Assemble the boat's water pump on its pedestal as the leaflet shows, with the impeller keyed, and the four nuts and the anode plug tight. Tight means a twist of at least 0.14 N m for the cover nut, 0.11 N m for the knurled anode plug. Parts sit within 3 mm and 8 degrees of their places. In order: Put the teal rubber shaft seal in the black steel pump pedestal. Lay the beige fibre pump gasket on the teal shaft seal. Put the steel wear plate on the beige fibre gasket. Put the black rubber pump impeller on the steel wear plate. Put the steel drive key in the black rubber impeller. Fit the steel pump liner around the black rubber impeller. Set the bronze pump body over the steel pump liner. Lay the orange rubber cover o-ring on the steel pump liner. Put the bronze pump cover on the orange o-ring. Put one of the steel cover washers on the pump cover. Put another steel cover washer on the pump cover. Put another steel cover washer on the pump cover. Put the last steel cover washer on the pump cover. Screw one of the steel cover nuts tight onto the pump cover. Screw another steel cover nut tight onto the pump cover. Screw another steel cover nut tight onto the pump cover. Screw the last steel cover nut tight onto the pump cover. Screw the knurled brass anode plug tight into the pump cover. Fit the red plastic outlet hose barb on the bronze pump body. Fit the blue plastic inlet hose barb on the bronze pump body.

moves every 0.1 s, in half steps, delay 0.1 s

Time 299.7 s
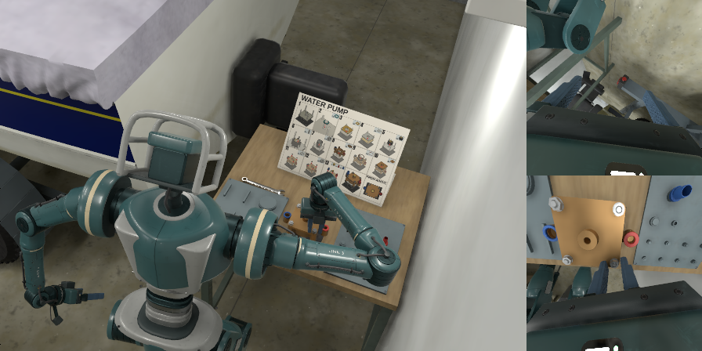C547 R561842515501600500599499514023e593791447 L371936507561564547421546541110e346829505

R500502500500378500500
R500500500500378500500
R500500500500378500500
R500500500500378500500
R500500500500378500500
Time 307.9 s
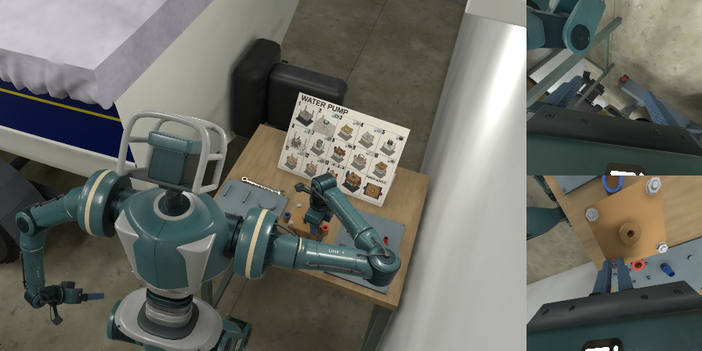C547 R561843515500600501567499574012e593790447 L371936507561564547421546541110e346829505

R500498500500614500500
R500498500500614500500
R500498500500614500500
R498498499500614500500
R500498500500614500500
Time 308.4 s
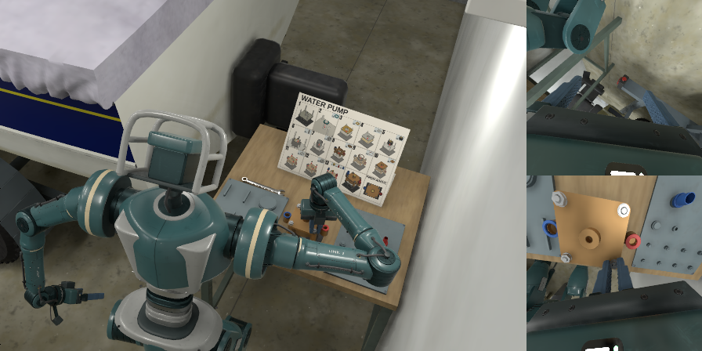C547 R561843515501600500598499479012e593791447 L371936507561564547421546541110e346829505

R500500500500614500500
R500500500500614500500
R500500500500610500500
R500500500500590500500
R500500500500570500500
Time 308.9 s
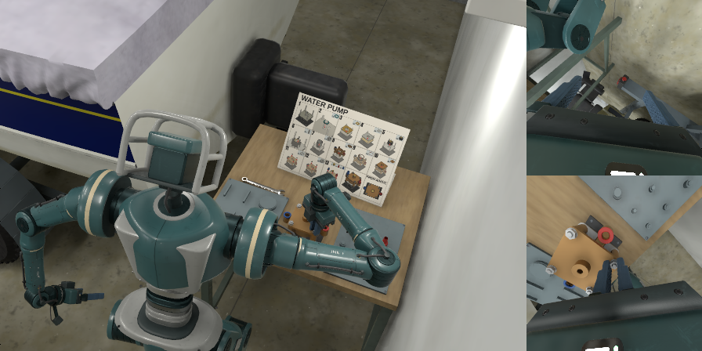C547 R561843515501600499537499407012e593791447 L371936507561564547421546541110e346829505

R500498500500560500500
R500498500500558500500
R498498499500558500500
R498498499500556500500e500492503
R498498499500556500500
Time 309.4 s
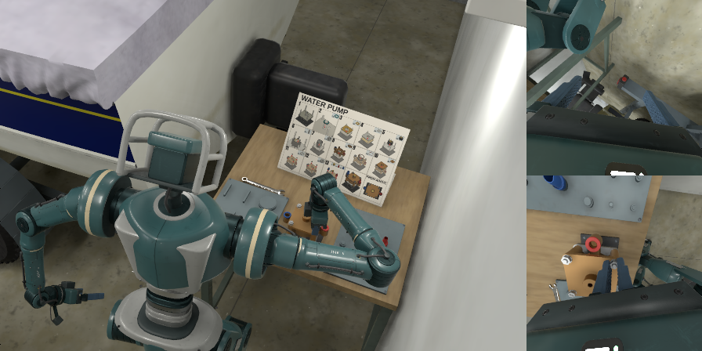C547 R561843514500600499485499401012e593791447 L371936507561564547421546540110e346829505

R498498499500554500500
R498498499500536500500
hold
hold
hold
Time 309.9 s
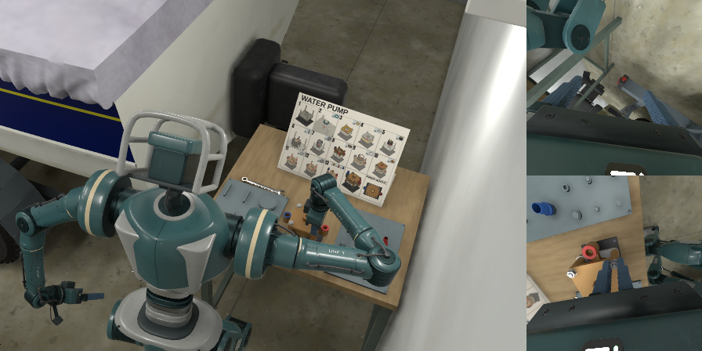C547 R561843514500600499461499408012e593790447 L371936507561564547421546541110e346829505

hold
R498498499500502500515
R498498499500502500511
hold
hold
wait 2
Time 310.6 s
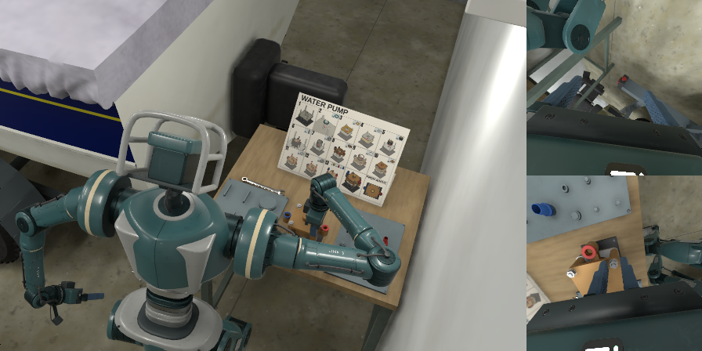C547 R561843514500600499460499408023e593790447 L371936507561564547421546541110e346829505

R514476499500482500500
R531456497500462500500
R553466495500434500500
R570492490499408502508
R579514490499396502500
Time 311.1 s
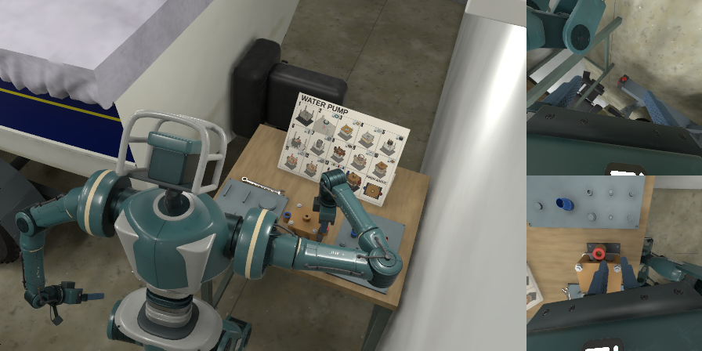C547 R572837513500600499504499400024e592786441 L371937507561564547421546541110e346829505

R580526488500394500500
R581528489501392498500
R580528491501392498500
R580530491501394498500
R579532492500394500500
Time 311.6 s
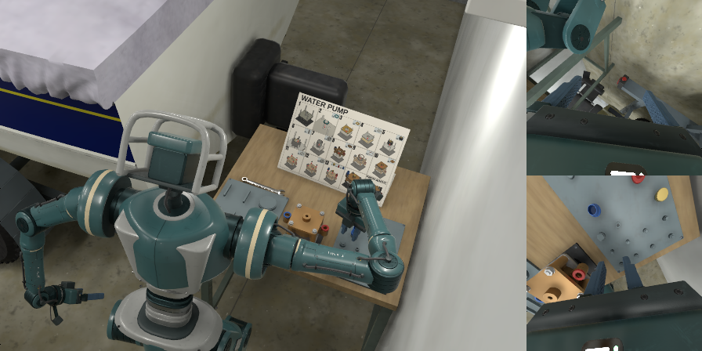C547 R593844511501600500585499448031e591782436 L371936507561564547421546541110e346829505

R579530492500394500500
R578530494501394498500
R579532492501392498500
R577532491500394500500
R577532491500398500500
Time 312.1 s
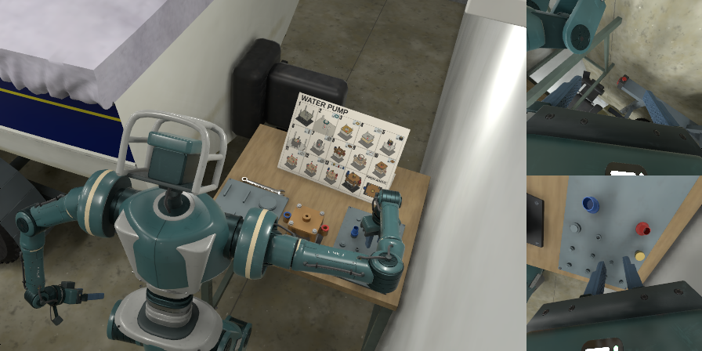C547 R614853509500600501591500541031e592784439 L371936507561564547421546541110e346829505

R572530492501408498500
R546528494501438498500
R521524497500466497500
R506516499
R500506500500496500500
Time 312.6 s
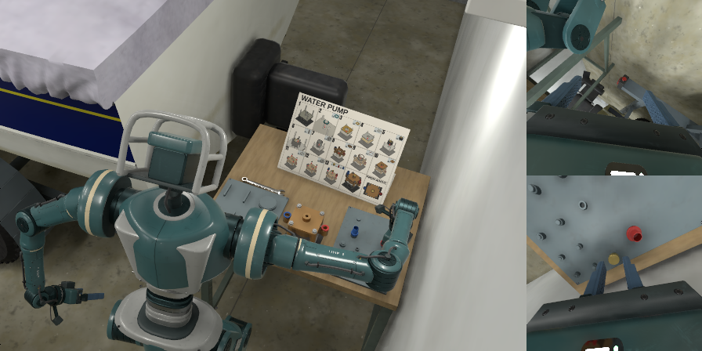C547 R625860508501600501561499579031e592788442 L371936507561564547421546541110e346829505

hold
hold
hold
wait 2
R503514497
R502526494
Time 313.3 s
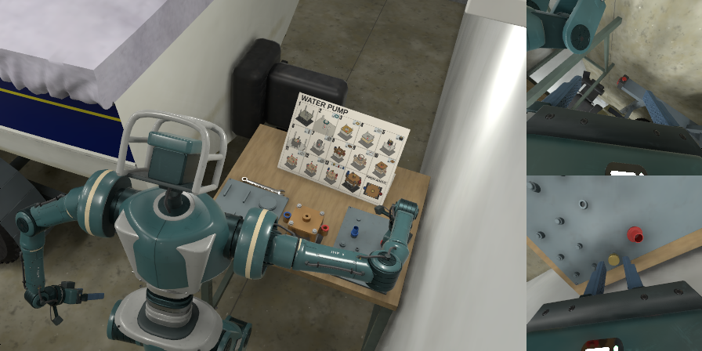C547 R625861508500600501561499579031e592789442 L371936507561564547421546541110e346829505

R501528496
R500518500
R499508502
hold
hold
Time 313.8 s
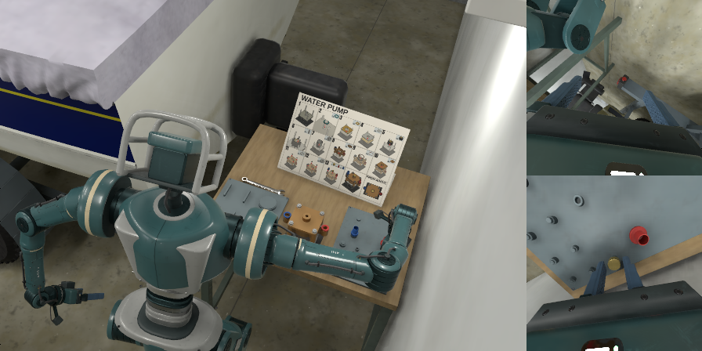C547 R625865507500600501561499579031e592790442 L371936507561564547421546541110e346829505

R500500500500500500481
hold
hold
hold
R500498500
R500486500
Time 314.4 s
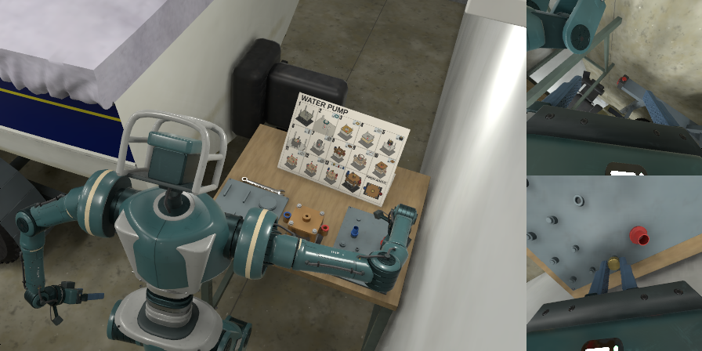C547 R625865507500600501561499579020e592790442 L371936507561564547421546541110e346829505

R500474500
R500474500
R500482500
hold
hold
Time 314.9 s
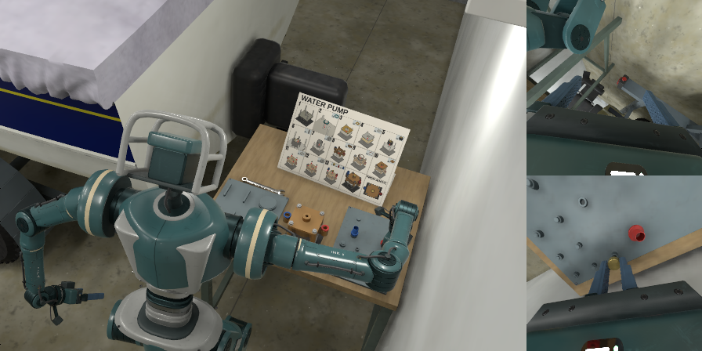C547 R625860507500600501561499579020e592788441 L371936507561564547421546541110e346829505

R498500499
hold
R500500500
R497496503500496500500
R482478509500480500500
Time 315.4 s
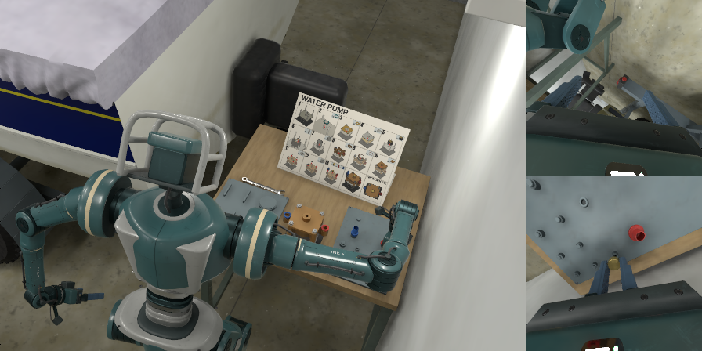C547 R624860507500600501560499580020e592788441 L371936507561564547421546541110e346829505

R463460514500458500500
R437454520500432500500
R416458524500414500500
R406460526500404500500
R406462526499402502500
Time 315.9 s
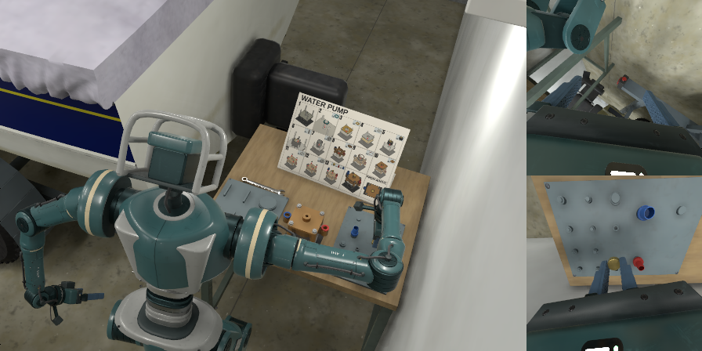C547 R607849512500600501500499600020e592785439 L371936507561564547421546541110e346829505

R406460529499402502500
R406458532499402502500
R406458532499402502500
R408458530500400500500e505522538
R407462527500400500500e504518545
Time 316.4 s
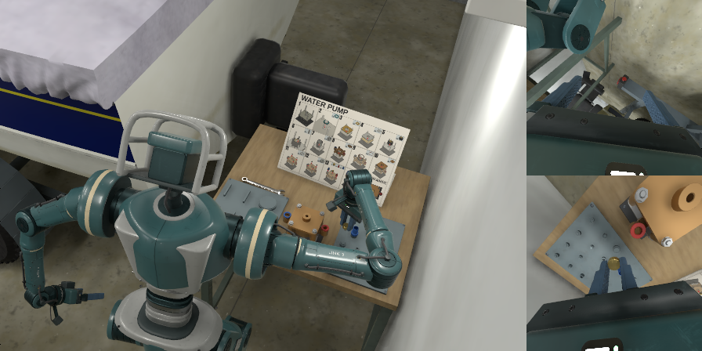C547 R582838520500600500421500561020e593789446 L371936507561564547421546541110e346829505

R406466526499402502500
R406474526499404502500
R412480526500408500500
R431492524500428500500
R454502519499452502500
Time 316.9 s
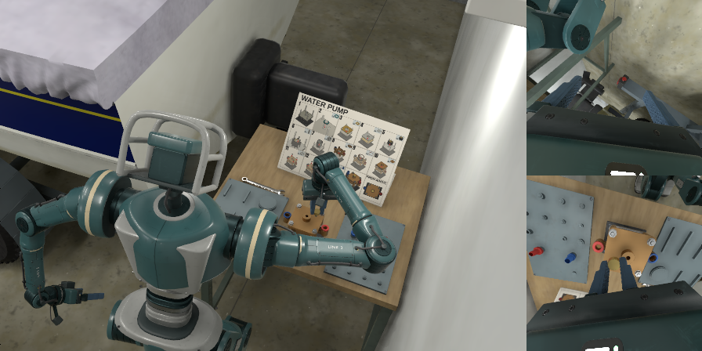C547 R559832526500600500402500482020e592796462 L371936507561564547421546541110e346829505

R477506509499476502500
R492508504
R498508499
R500508500
R500506500
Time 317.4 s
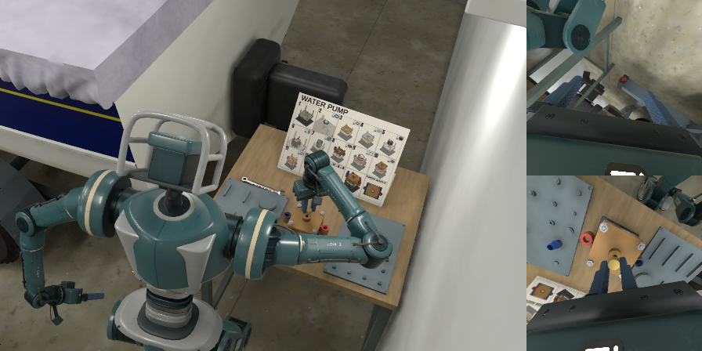C547 R555833528499600499404499472020e592798465 L371936507561564547421546541110e346829505

R502506501
hold
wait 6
R497500500
R494504501
R494510501
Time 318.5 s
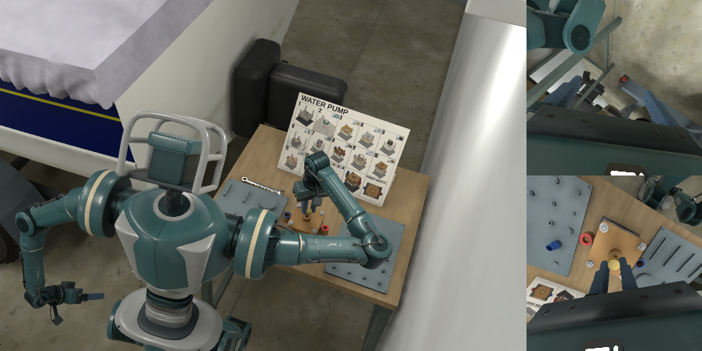C547 R555834528499600499404499472020e591798465 L371936507561564547421546541110e346829505

R497516500
R500518500
R500520500
R500512500
R499506502500508500500
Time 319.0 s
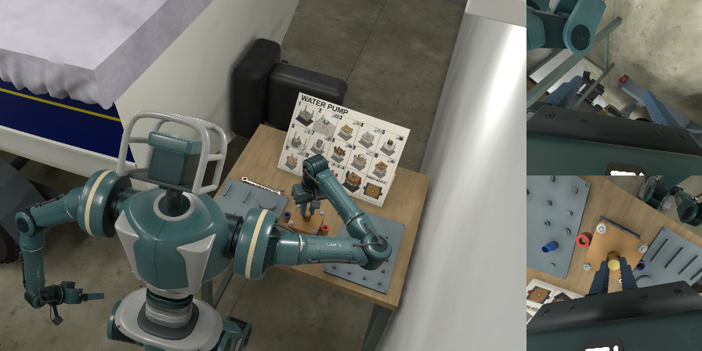C547 R555838528500600499404500472020e591799464 L371936507561564547421546541110e346829505

R500506503500550500500
R502506501502594501500
R502506501502616501500
R502506501500620500500
R503504500500622500500
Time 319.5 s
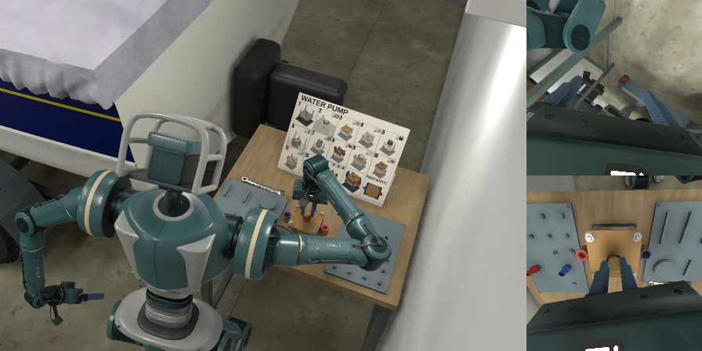C547 R555838528499600500407500538020e591800464 L371937507561564547421546541110e346829505

R503504500502622501500
R503504500500622500500
R501504498500622500500
R501504498501622498500
R501504498501624498500
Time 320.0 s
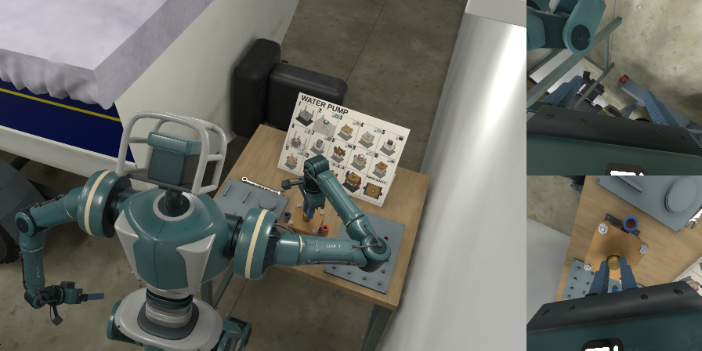C547 R556838528500600500492499600020e591801464 L371937507561564547421546541110e346829505

R501504498500624500500
R500504500500622500500
R498504499501622498500
R498502499501622498500
R498502499500622500500
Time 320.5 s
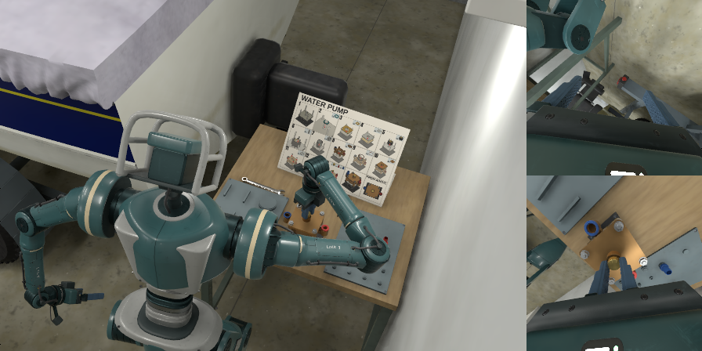C547 R556838528501600501586499551020e591802463 L371936507561564547421546541110e346829505

R498502499500622500500
R498502499500620500500
R497502500500622500500
R497502500500622500500
R497504500500620500500e499500502
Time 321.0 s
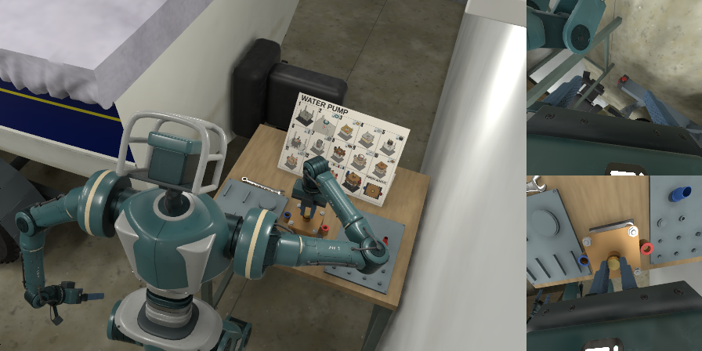C547 R555838527501600500583499445020e590804464 L371936507561564547421546541110e346829505

R497504503500620500500
R497504503500620500500e503492500
R499504502500622500500
R499504502500622500500
R499504502500620500500
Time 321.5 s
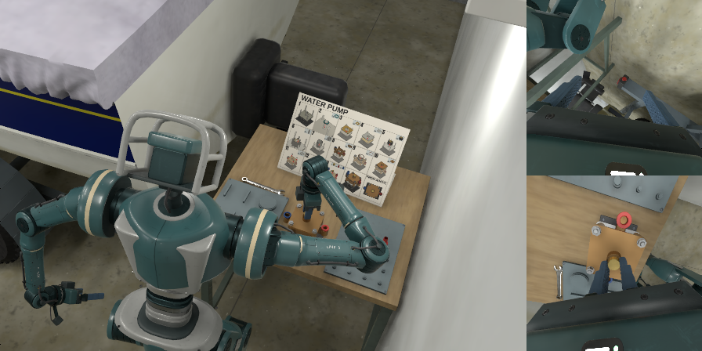C547 R555838527500600499487499401020e590803464 L371937507561564547421546541110e346829505

R499504502500612500500
R499504502500572500500
hold
hold
hold
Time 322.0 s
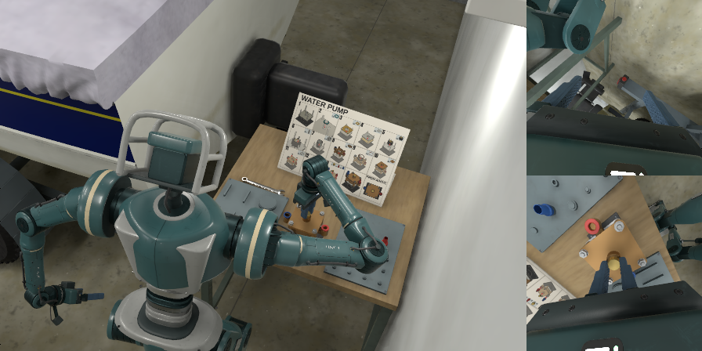C547 R555838528500600499430499429020e590804465 L371936507561564547421546541110e346829505

R499504502500500500515
R499504502500500500510
hold
hold
R501498498500472500500e504490495
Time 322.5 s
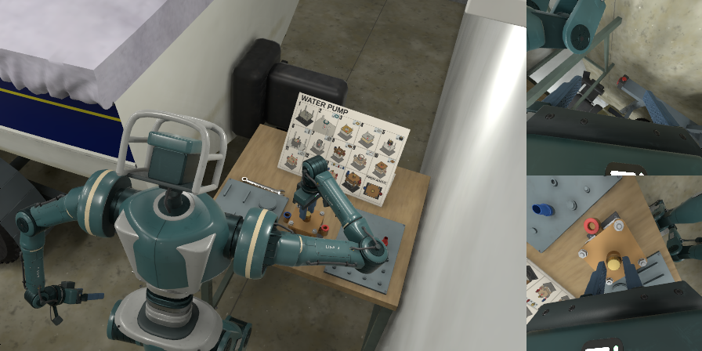C547 R555839528500600499430499429030e590804465 L371936507561564547421546541110e346829505

R503498497500424500500
R504498498500392500500
R503498500500380500500
R503498500500378500500
R500498500500378500500
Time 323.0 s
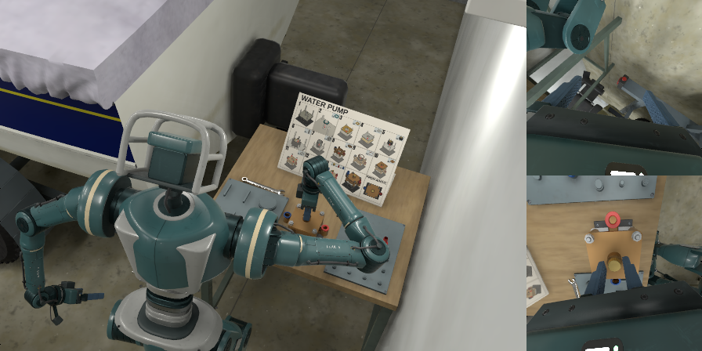C547 R556838528501600499502499400030e591802464 L371936507561564547421546541110e346829505

R498500499500378500500
R497502500500378500500
R500502500500378500500
R500500500500378500500
R500498500500378500500
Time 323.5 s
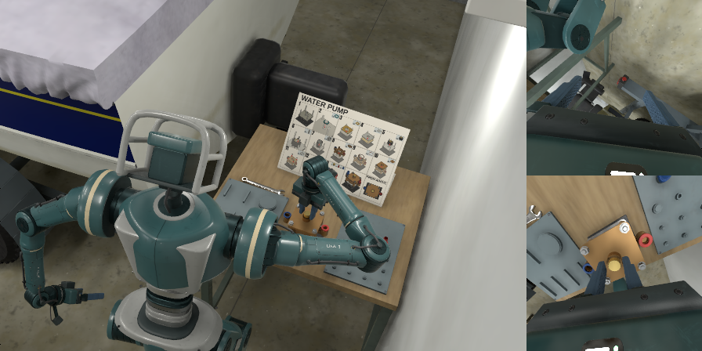C547 R556838528501600500591499458030e591801464 L371936507561564547421546541110e346829505

R500498500500378500500
R500500500500378500500
R500500500500378500500
R500500500500378500500
R501500498500378500500
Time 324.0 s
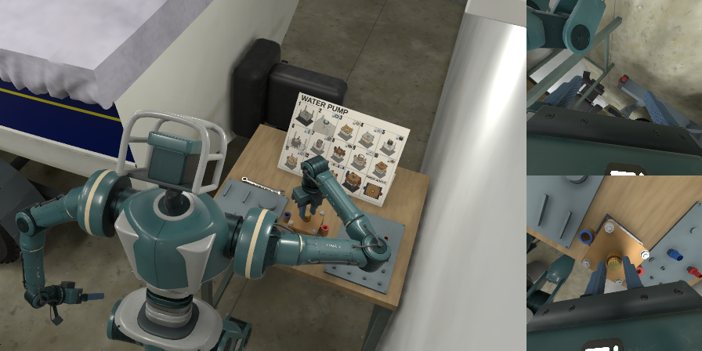C547 R555838528501600501577499564030e591800464 L371936507561564547421546541110e346829505

R501500498500378500500
R500500500500378500500
R500500500500378500500
R500500500500380500500
R500500500498378499500
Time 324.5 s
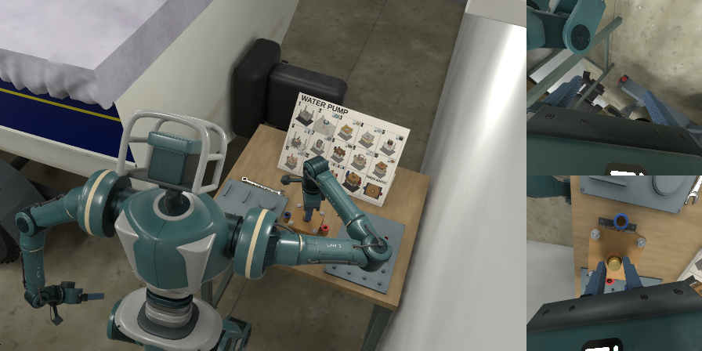C547 R555838528500600501476499597030e591799463 L371936507561564547421546541110e346829505

R499500502498378499500
R499500502500378500500
R500500500499378502500
R501500498500432500487
R500500500500528500500e500492503
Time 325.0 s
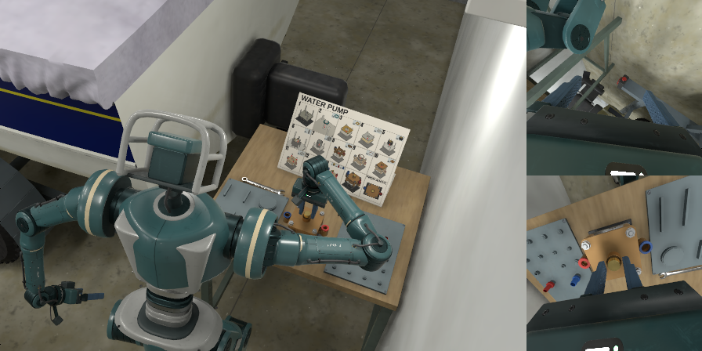C547 R555838528499600500403499524030e592799463 L371936507561564547421546541110e346829505

R500500500500596500500
R500498500500620500500
R500500500500622500500
R498500499500622500495
R498500499500622500500
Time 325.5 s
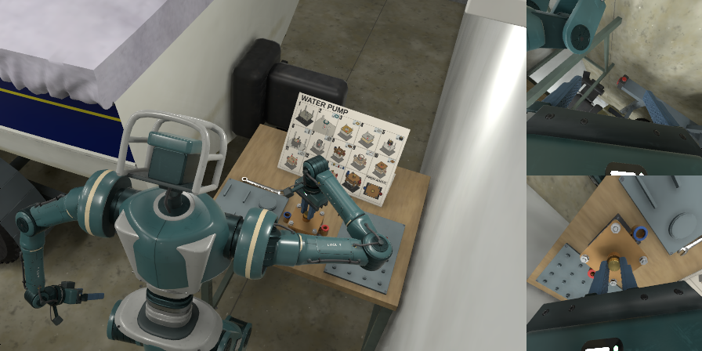C547 R555838528499600501457499590020e592799463 L371936507561564547421546541110e346829505

R498500499500622500500
R498500499500622500500
R498500499500622500500
R498500499500622500500
R501500498500622500500
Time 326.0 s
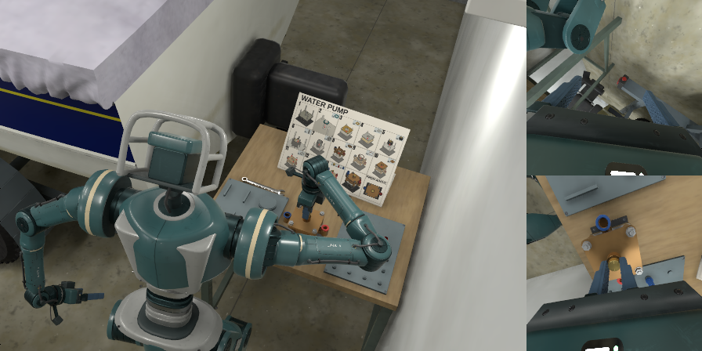C547 R555838528500600501563499578020e591800464 L371936507561564547421546541110e346829505

R501500498500622500500
R498500499500622500500
R498500499500622500500
R500500497500622500500
R498500499500622500500
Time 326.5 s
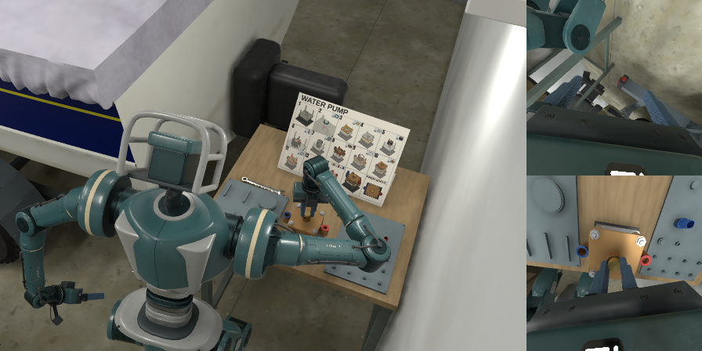C547 R556838528501600500597499477020e591801464 L371936507561564547421546541110e346829505

R498498499500622500500
R498498499500622500500
R498498499500622500500e500498500
R498500499500622500500
R498500499500620500500
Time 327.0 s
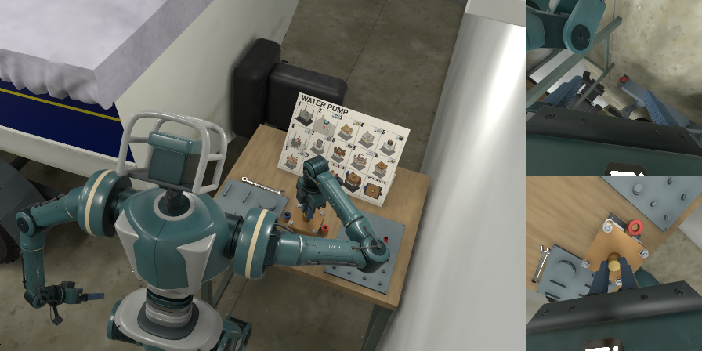C547 R556838528501600499521499402020e591802464 L371936507561564547421546541110e346829505

R500500500500620500500
R500500500500622500500
R500500500500596500515
R500500500500548500510
hold
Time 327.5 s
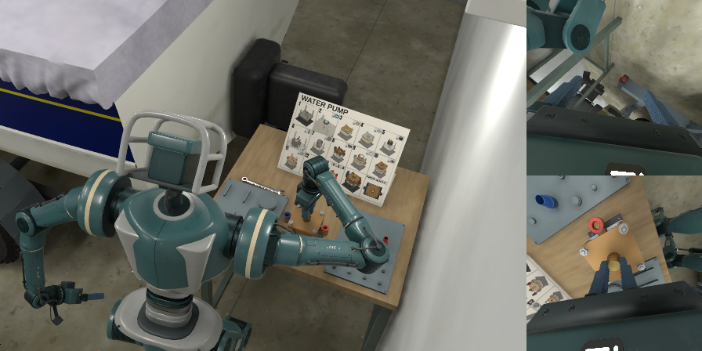C547 R555838527500600499431499427029e590803464 L371936507561564547421546541110e346829505

hold
R500500500500472500500
R498500499500426500500
R498500499500392500500
R500500500500380500500
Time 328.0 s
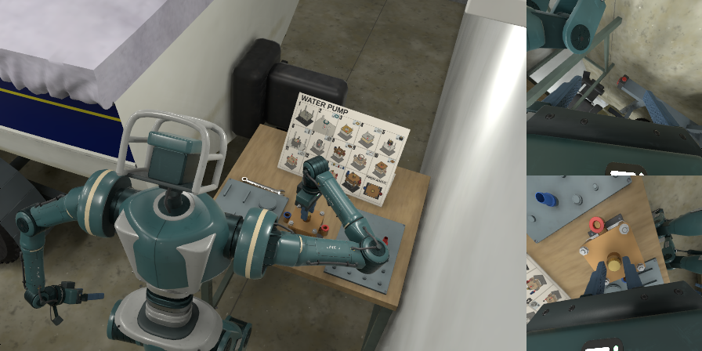C547 R555838527500600499459499409030e591802464 L371936507561564547421546541110e346829505

R502500501500378500500
R500500500500378500500
R500500500500378500500
R500500500500378500500
R500500500500378500500
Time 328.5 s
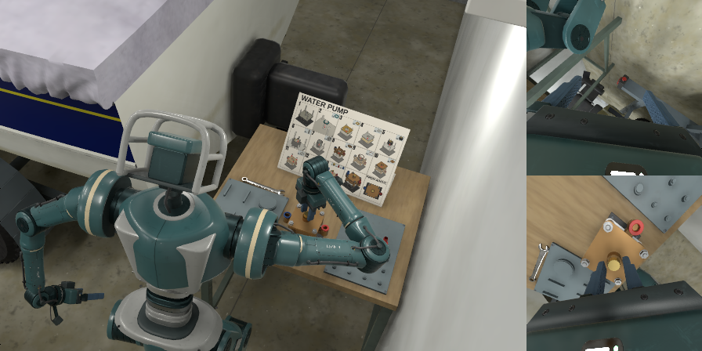C547 R556838528501600499564499423030e591801464 L371936507561564547421546541110e346829505

R500500500500378500500
R500500500500376500500
R499500502500378500500
R499500502500378500500
R500500500500378500500
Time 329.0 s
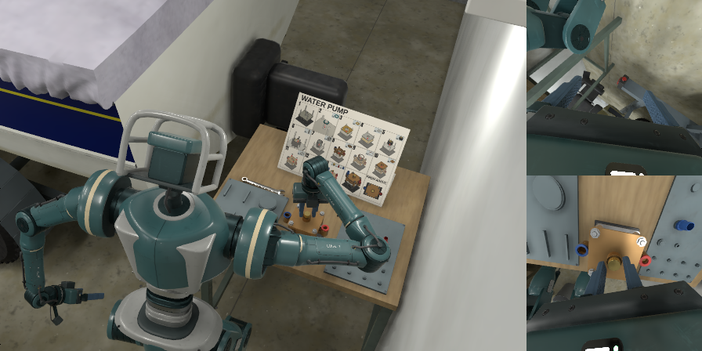C547 R555838528501600501597499524030e591801464 L371936507561564547421546541110e346829505

R501500498500378500500
R500500500500378500500
R500500500500378500500
R501500498500378500500
R501500498500378500500
